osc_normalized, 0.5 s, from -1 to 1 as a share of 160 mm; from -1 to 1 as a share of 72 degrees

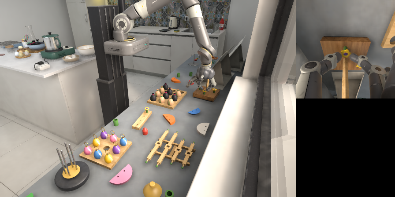R 587 157 886, 1 26 -97, -99 10 2, 19, tips 0 -22 175, 30 115 165, 0 21 177, -30 116 163. Base. Camera 840 -1044 1451, -45 76 -48, 87 49 -3

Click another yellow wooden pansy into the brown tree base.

[-0.006, 0.000, -0.072, 0.001, 0.014, 0.005, 0.53, 0.000, -0.012, -0.003, 0.000, 0.041, -0.028, 0.000, 0.000, 0.000, 0.000, 0.027, -0.019, 0.000, 0.000, 0.000]
